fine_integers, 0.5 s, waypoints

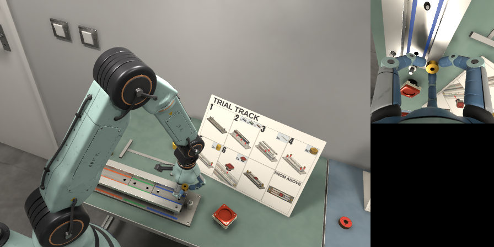R 323 -218 58, 1 -1 -100, 98 -19 1, 29, tips 0 -22 133, 19 12 132, -19 11 133. Base. Camera -270 -376 1011, 67 20 -71, 34 -94 6
32253,-21810,5750,24119,19938,-54,2869,0,-2218,13280,1920,1153,13223,-1934,1142,13252,0,0,0

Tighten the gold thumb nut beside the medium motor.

32260,-21830,5759,24142,19910,-54,522,0,-1573,13064,1167,650,12979,-1108,661,12974,-3,0,0
